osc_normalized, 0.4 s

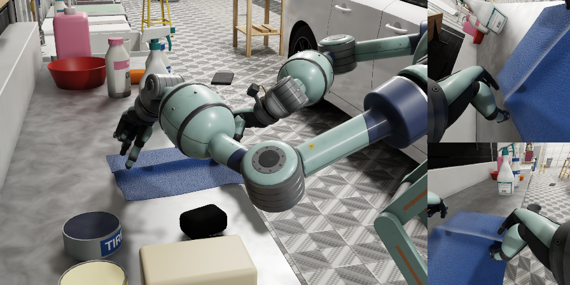R 536 197 939, 37 47 -81, 78 -62 -1, 26, tips 15 19 124, 15 76 125, 6 44 73, -10 41 65. L 675 363 950, 28 33 -90, -78 63 0, 39, tips 15 -10 124, 15 -83 126, 7 -44 74, -10 -41 66. Camera -75 1180 1419, 50 -78 -37, -85 -53 -1

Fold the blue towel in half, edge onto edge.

[0.001, -0.002, -0.027, 0.000, 0.000, 0.000, 0.33, 0.001, -0.006, -0.001, -0.001, 0.008, 0.001, 0.000, 0.000, 0.000, 0.000, 0.000, 0.000, 0.002, 0.001, -0.066, 0.000, 0.000, 0.000, 0.20, 0.000, 0.000, 0.000, 0.000, 0.000, 0.000, 0.000, 0.000, 0.000, 0.000, 0.000, 0.000]
